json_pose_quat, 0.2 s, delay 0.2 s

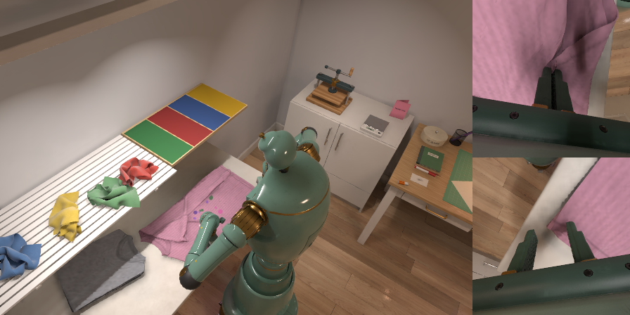R 233 -251 814, 0 0 -100, 66 75 0, 42. L 267 205 798, 0 -1 -100, -93 36 0, 3. Base. Camera -282 897 2302, 38 -60 -70, -80 -60 8
{"right": {"position": [0.233, -0.251, 0.814], "rotation": [0.001, -0.355, -0.935, 0.000], "gripper": 0.042}, "left": {"position": [0.267, 0.205, 0.798], "rotation": [0.002, 0.563, -0.826, 0.002], "gripper": 0.003}, "base": [0.000, 0.000, 0.000]}

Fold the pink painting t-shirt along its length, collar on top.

{"right": {"position": [0.232, -0.252, 0.797], "rotation": [0.000, -0.352, -0.936, -0.001]}, "left": {"rotation": [0.002, 0.564, -0.826, 0.001], "gripper": 0.001}}
